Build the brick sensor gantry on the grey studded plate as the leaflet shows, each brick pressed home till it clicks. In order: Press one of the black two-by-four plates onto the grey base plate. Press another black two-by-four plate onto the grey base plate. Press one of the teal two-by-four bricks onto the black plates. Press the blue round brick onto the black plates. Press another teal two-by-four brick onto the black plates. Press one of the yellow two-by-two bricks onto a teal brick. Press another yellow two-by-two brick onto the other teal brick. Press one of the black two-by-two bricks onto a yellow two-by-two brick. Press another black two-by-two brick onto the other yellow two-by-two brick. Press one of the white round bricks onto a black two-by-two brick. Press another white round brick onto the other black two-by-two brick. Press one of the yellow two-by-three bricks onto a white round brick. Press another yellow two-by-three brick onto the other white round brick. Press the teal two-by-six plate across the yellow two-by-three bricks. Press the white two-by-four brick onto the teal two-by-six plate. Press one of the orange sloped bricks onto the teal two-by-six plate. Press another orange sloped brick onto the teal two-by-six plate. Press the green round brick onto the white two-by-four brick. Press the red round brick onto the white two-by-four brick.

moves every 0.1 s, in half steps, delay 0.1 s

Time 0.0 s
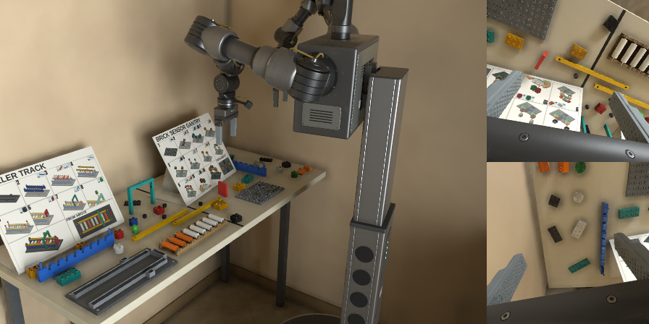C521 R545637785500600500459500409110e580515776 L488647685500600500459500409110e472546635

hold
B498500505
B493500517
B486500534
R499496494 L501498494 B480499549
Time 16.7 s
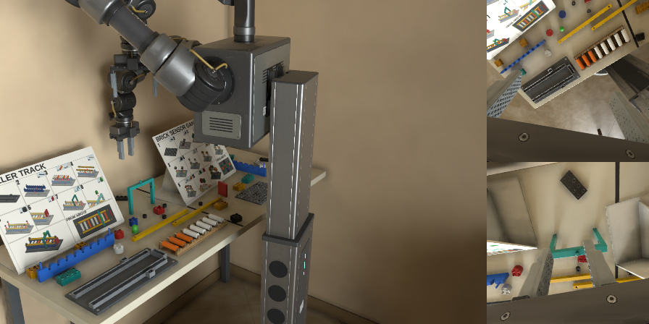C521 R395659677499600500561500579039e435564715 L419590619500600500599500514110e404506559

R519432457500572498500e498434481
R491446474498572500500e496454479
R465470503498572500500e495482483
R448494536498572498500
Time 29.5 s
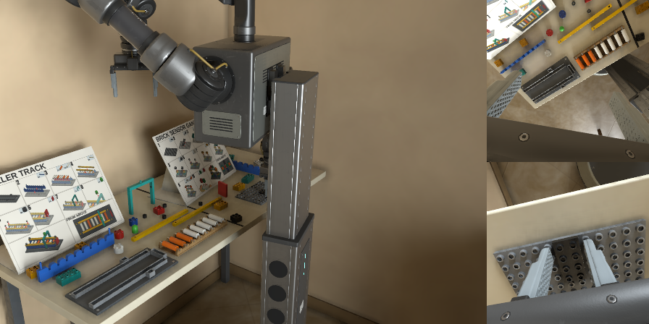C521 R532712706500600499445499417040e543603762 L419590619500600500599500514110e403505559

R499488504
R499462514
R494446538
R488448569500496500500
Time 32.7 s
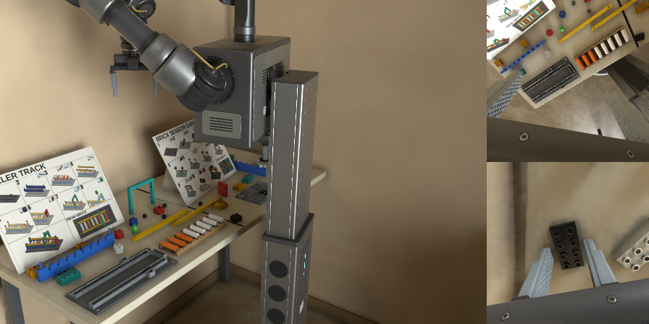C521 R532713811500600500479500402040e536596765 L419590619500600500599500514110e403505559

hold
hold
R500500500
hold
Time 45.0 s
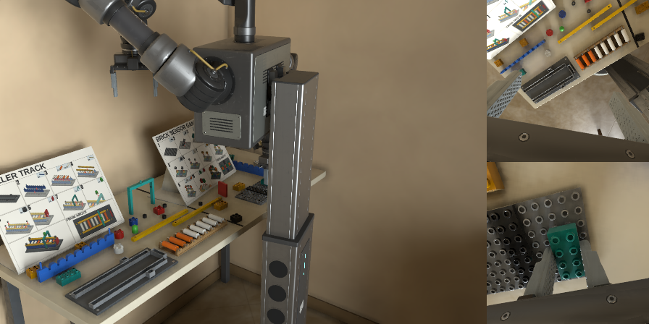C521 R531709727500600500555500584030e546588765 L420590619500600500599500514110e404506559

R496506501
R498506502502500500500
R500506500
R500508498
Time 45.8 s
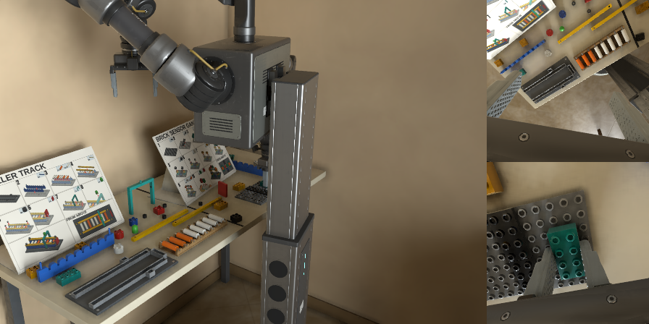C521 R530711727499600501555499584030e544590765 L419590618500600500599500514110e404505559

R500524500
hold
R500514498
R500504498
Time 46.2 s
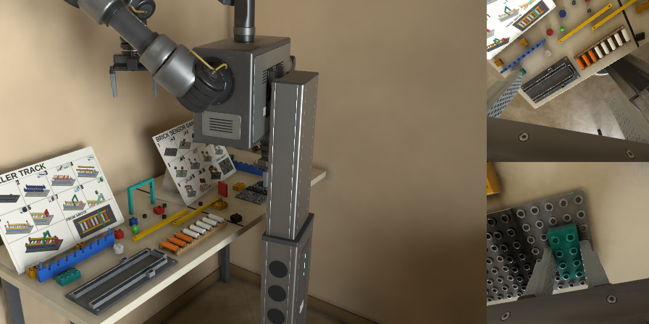C521 R530712727499600501555499584030e544591765 L419590618500600500599500514110e403506559

R500502498
hold
hold
hold
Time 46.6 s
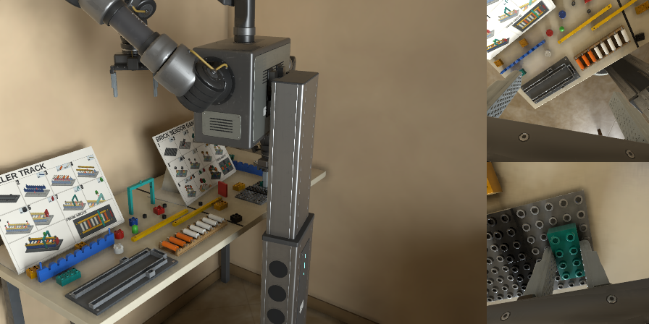C521 R530712727499600501555499584030e544591765 L419590619500600500599500514110e404506559

hold
R500500500
R500500500498500500516
hold
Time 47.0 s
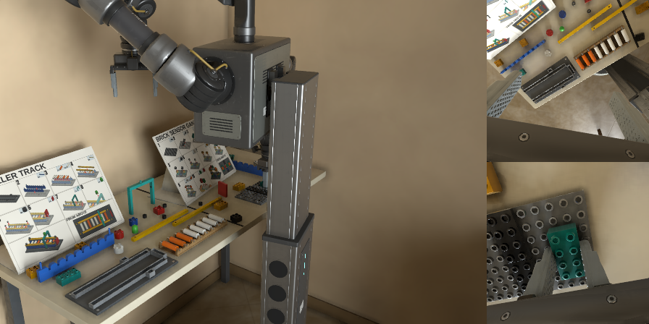C521 R530711727499600501555499584030e544591765 L419590619500600500599500514110e404506559

hold
hold
hold
hold
R496486499
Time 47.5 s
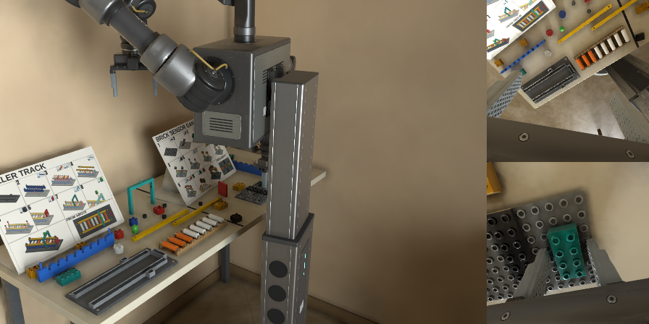C521 R530712727499600500555500584046e544590765 L419590619500600500599500514110e404506559

R490460500
R466442497500504500500
R429444496500510500500
R400454492500518500500
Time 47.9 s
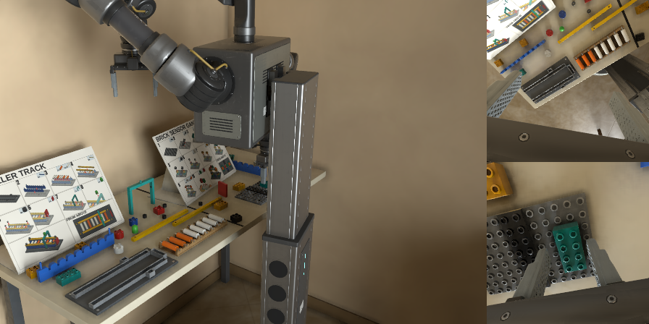C521 R528705727499600500556500583046e546586766 L419590619500600500599500514110e404506559

R382464488500526500500
R379470481500532500500
R379476471500534500500e380536506
R386478458500536498500
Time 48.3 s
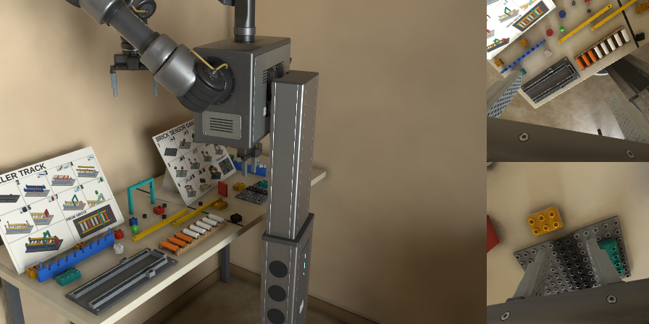C521 R507697724499600500568501573046e536588767 L419590619500600500599500514110e404505559

R391482445500536498500
R396486432500538498500
R402490421500540500500
R407492414500542500500
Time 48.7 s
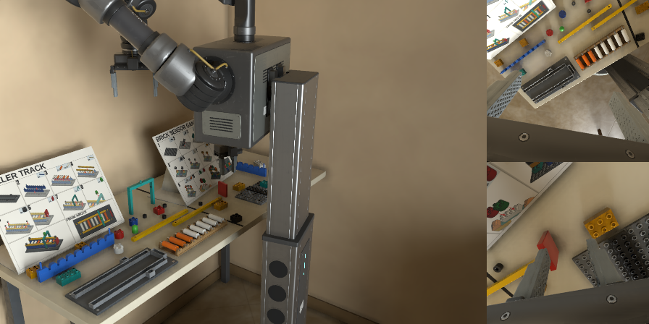C521 R483693712499600500585500552046e500598763 L419590619500600500599500514110e404505559

R413494407500542500500e341528431
R417498405500542498500e347518420
R420500404500544498500e351502410
R420502404500544500500e370500406
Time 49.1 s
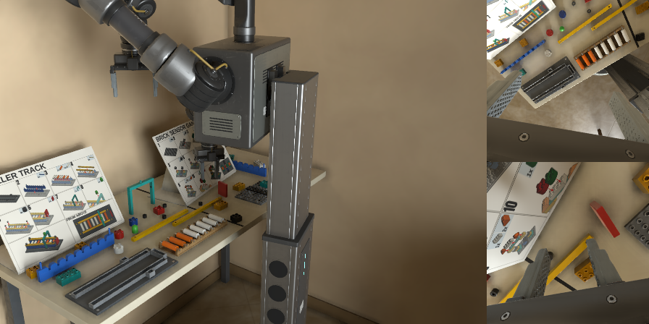C521 R466692694500600500597500526046e470601748 L419590619500600500599500514110e404505559

R420504404500542500500e383492403
R419508408500542500500e398490399
R414510411500542500500e416494403
R412512413500540500500e435506409
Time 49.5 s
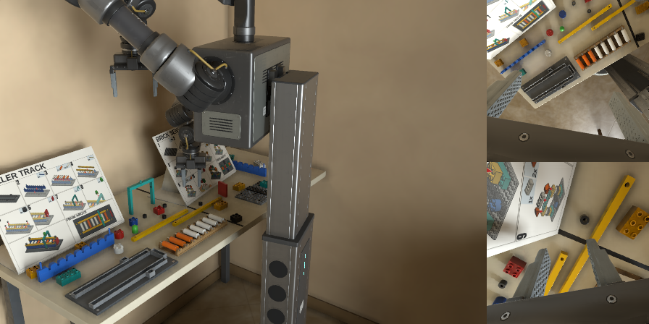C521 R452693678500600501600500501046e454600733 L419590619500600500599500514110e404505559

R409512418500538502500e449510412
R406514421500538502500
R403518423500536502500
R401520425498534500500
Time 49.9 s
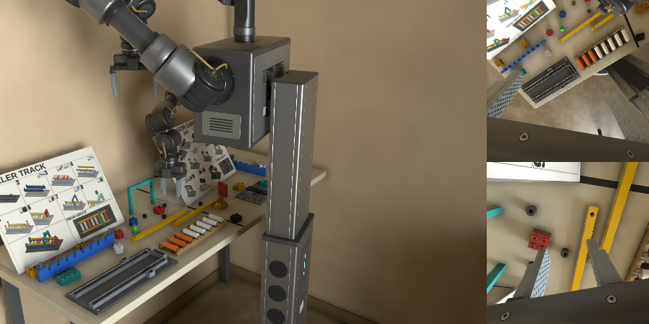C521 R432696659500600501596500471046e441603711 L419590619500600500599500514110e404505559

R400522429498532500500
R403524435500530502500
R410526441500524502500
R430530455500516502500
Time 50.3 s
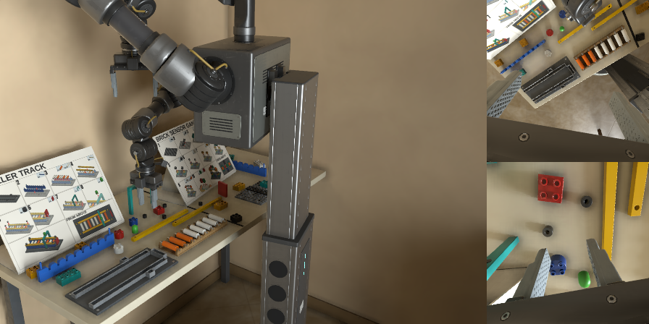C521 R415700647501600500588499453046e437605697 L419590619500600500599500514110e404505559

R456532475
R482528490
R494516499
hold
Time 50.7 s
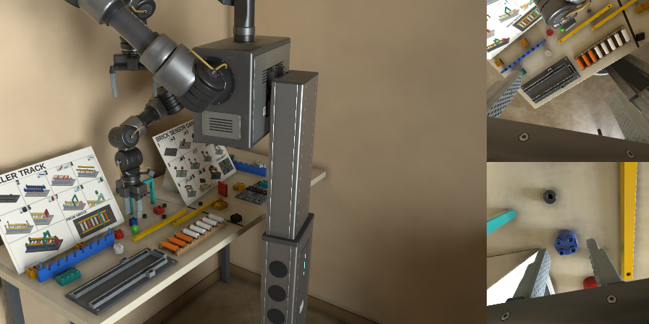C521 R405707640501600500585499447046e436608683 L419590619500600500599500514110e404505559

hold
hold
R502518502
R501534504502500500500
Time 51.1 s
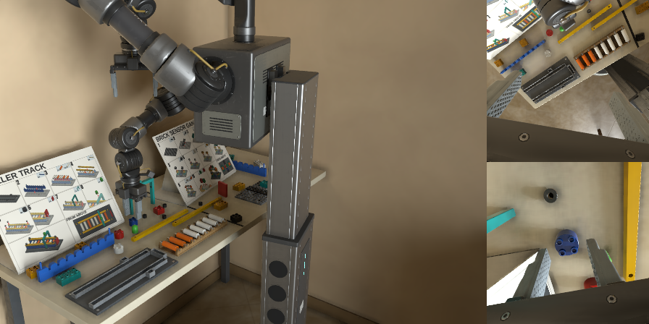C521 R405707640500600500585500447046e436608683 L419590619500600500599500514110e404505559

R501536504
R500524502
R500512502
hold
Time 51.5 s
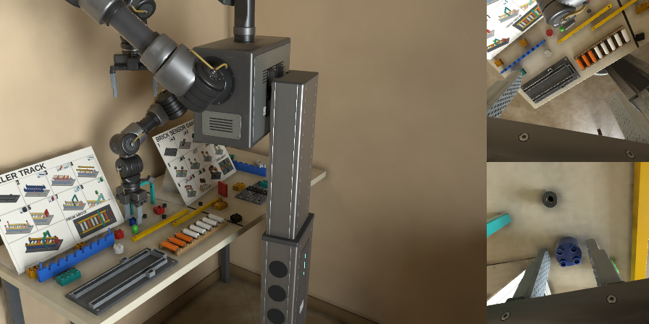C521 R405713641500600501585500447046e438611681 L419590619500600500599500514110e404505559

hold
hold
R500500500500500500460
R500500500500500500460
R500500498500500500460
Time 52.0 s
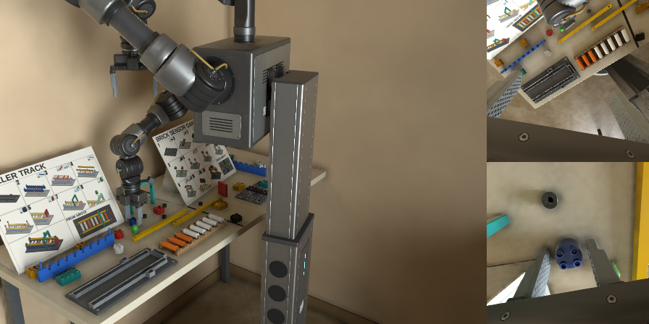C521 R405713641500600501585500447038e438612681 L419590619500600500599500514110e404505559

R500500500500500500469
hold
R500500500
R505486503
R515462507
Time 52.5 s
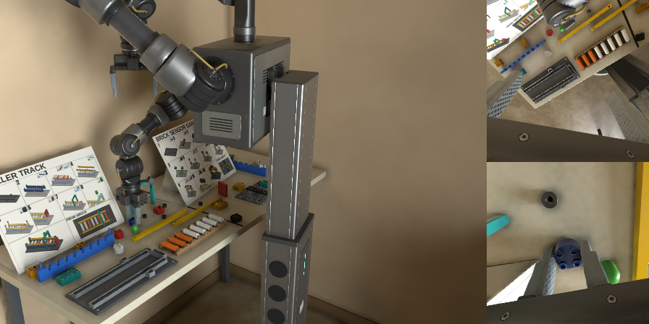C521 R405713641500600501585500447030e438611681 L419590619500600500599500514110e404505559

R539446520
R570448535
R594458548
R603464556e519484598
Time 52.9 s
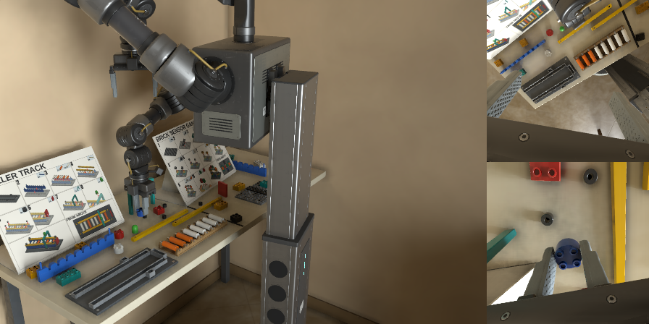C521 R417703647499600501585501447030e439609697 L419590619500600500599500514110e404506559

R605468564e518472593
R602472570500502498500e524474591
R600474578e542492596
R595476585
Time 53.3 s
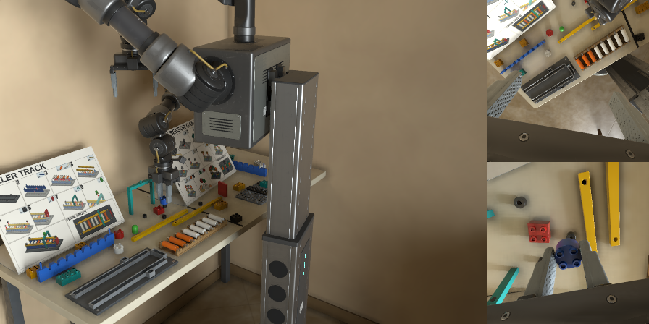C521 R436697660499600500584501446030e444605715 L419590619500600500599500514110e404505559

R589480594
R582482598
R575484603
R570484604
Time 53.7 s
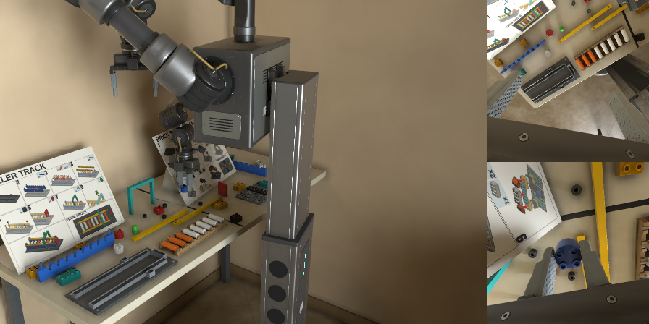C521 R450693676499600500584501446030e453604730 L419590619500600500599500514110e404506559

R567488603
R568490606
R570494604500502500500e621470588
R575498601e631468580
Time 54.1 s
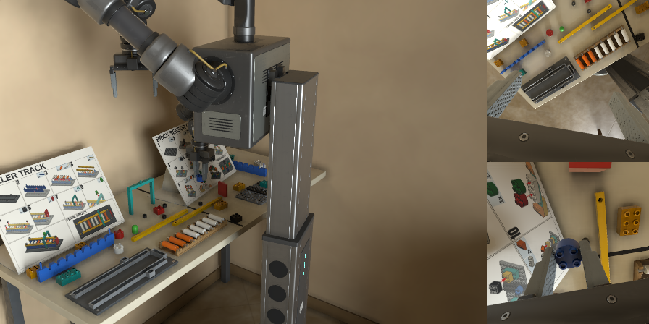C521 R463691697500600501584501446030e472600750 L419590619500600500599500514110e404506559

R585502591
R594506579
R606512561
R614518542
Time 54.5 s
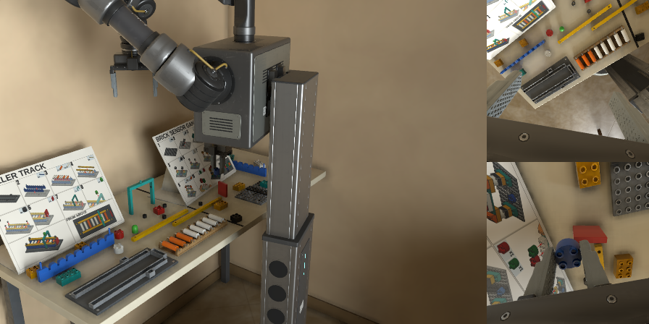C521 R480692714500600500584500446030e499594764 L419590619500600500599500514110e404505559

R618526524
R621530508
R613536497
R597542493
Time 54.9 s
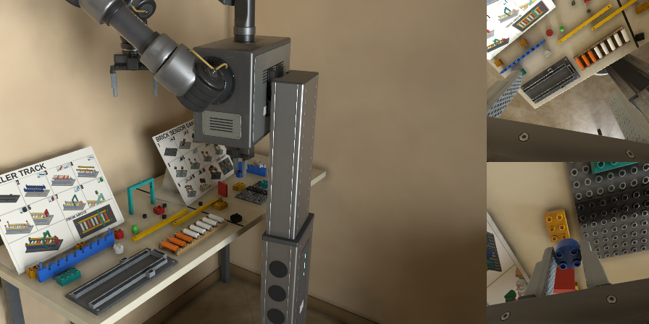C521 R506698718500600501584500445030e530593767 L419590619500600500599500514110e404505559

R569546494
R537544497e512516492
R513532498
R500518500
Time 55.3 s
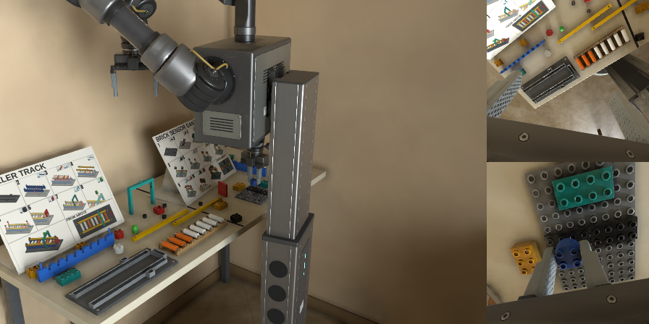C521 R516706718500600501584501445030e536594766 L420590619500600500599500514110e404505559

hold
hold
hold
R500504498500502498500
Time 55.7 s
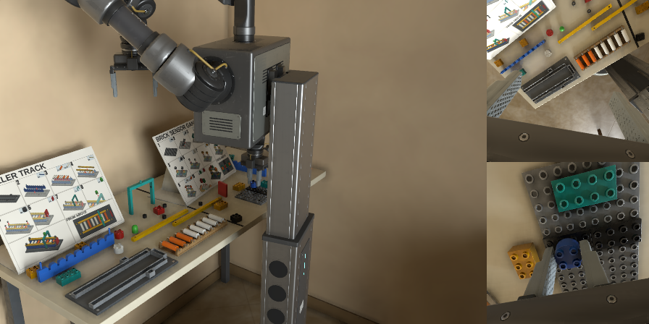C521 R516707718500600501584501445030e535595766 L419590619500600500599500514110e404505559

R500510500
R498512500
R500510500
R500512500
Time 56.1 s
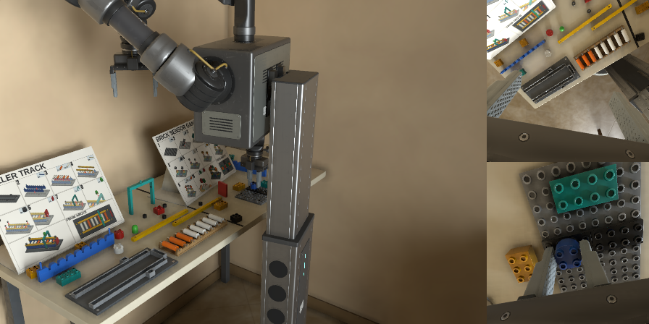C521 R516709718501600501583500445030e533597765 L419590619500600500599500514110e404505559

R500516500
R500518500
R500518500
hold
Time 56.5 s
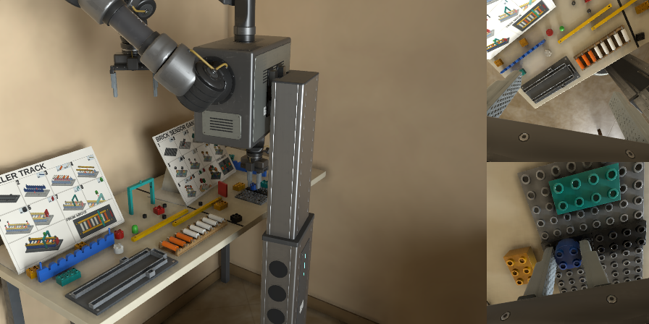C521 R516710718500600501583500445030e533597765 L419590618500600500599500514110e404505559

hold
R500510500
R500502500
hold
hold
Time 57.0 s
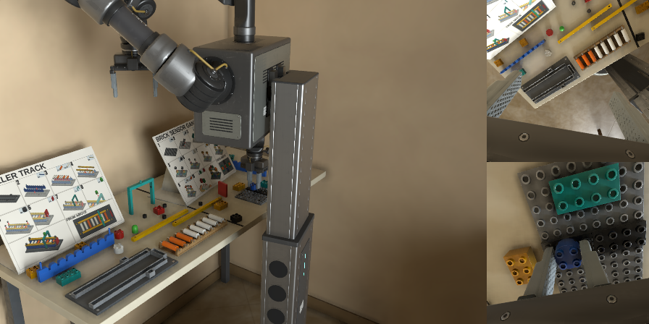C521 R515710718500600501583500445030e533598765 L419590619500600500599500514110e404506559

hold
hold
R500500500
hold
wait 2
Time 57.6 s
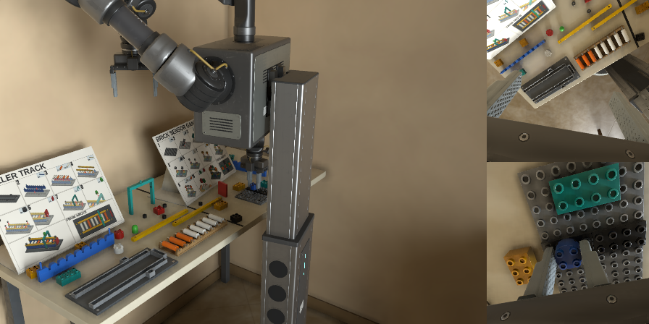C521 R515710718500600501583500445030e533598765 L419590619500600500599500514110e404505559

R500500498500500500514 L500500498500500500460
R500500498500500500511 L500500500500500500460
L500500500500500500460
L500500500500500500460
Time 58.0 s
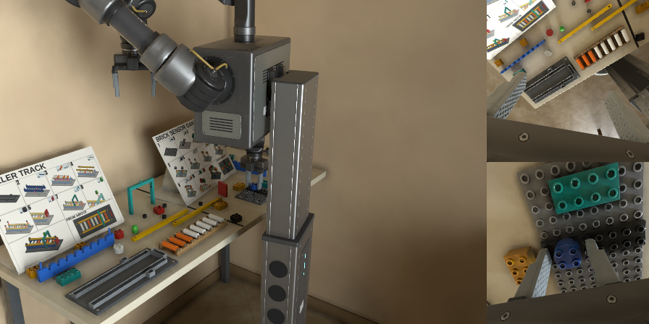C521 R515710718500600501583500445041e533598765 L419590619500600500599500514092e404505559

L500500500500500500462
hold
hold
hold
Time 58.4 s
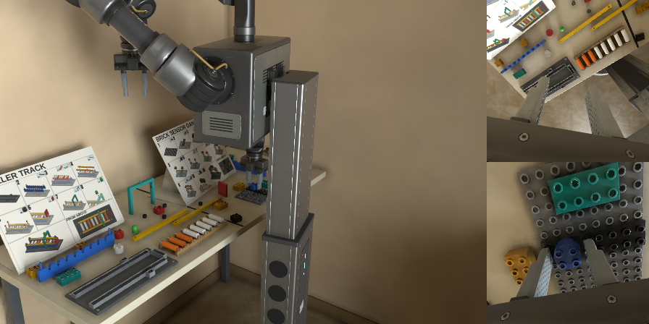C521 R515710718500600501583500445041e533598765 L419590619500600500599500514046e404505559

R500488502 L495508493500496500500
R495462503 L486526481500488500500
R484436507 L474548468500478500500
R462418517 L465572454500466500500
R441412527 L458588446500454500500
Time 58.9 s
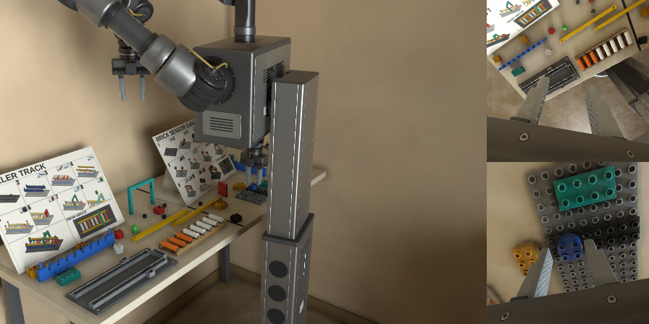C521 R514702719500600501583500445041e535591767 L416597615500600500597500524046e399511556

R426410534 L456598444500448500500
R419410535 L457600442500442500500e459570459
R418410532 L459600443500440500500e464572456
R417410526 L459598441500438500500e467576452
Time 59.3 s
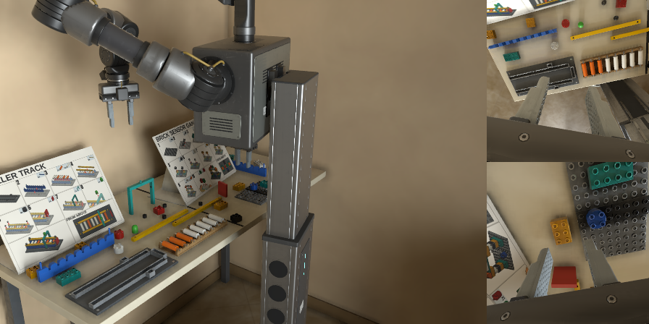C521 R501686724500600501583501445041e532584769 L409613605500600500585500553046e392522550

R417410518500500498500 L461598439500436502500e469580451
R415410507e427456507 L462600437500432502500e476582448
R414410499e416442503 L463600439500432500500e482580447
R414408491e408422500 L463600439500432500500e492548468
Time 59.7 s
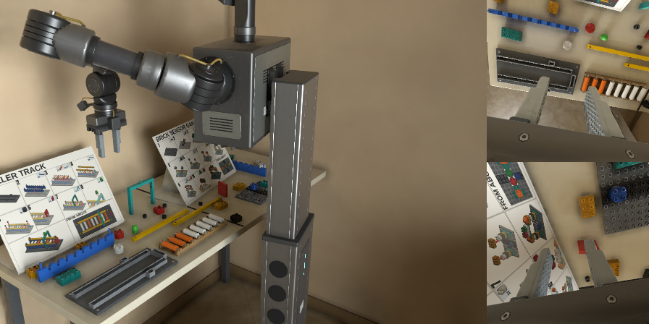C521 R485668728500600500583500445041e522577770 L401633594500600500554500584046e386538541

R415406485e406406491 L464600437500432502500e492580441
R420406480500500500500e410392482 L464598437502432502500e499594436
R424406472e420390473 L466600438502432500500
R426402462e425400466 L462600437500432502500
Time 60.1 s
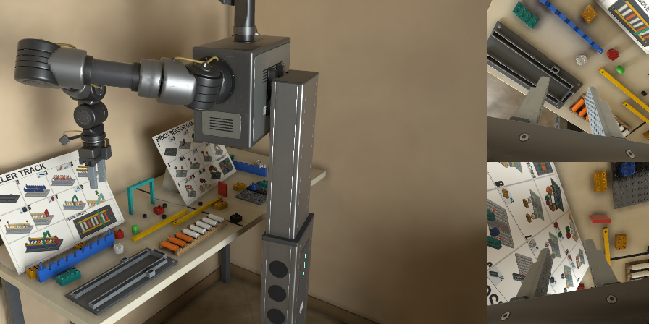C521 R469651725500600500583500445041e504560769 L394653582501600500510500599046e384554530

R433402460e436406462 L463602439500434502500
R438402455e446402456 L463600443500436502500
R447402450e455402452 L464602446500438500500
R454400444e461410449 L462602445502440500500e523580460
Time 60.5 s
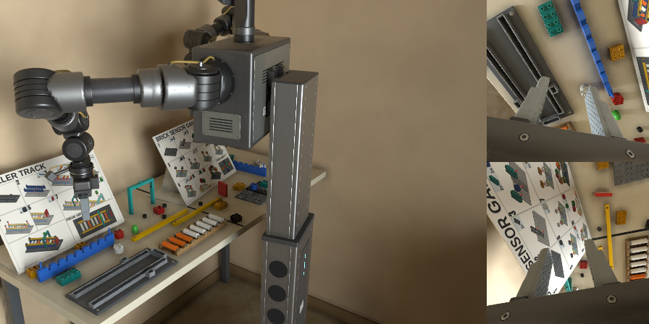C521 R455631717500600501583500445041e491541761 L387673570500600500466501594046e386568520

R464398437e471420451 L462600445502444502500e524580464
R473398433e480422449 L464598446500448502500
R482398429e487422446 L467594452500454502500
R488404430498500500500e492426447 L473580464502466502500
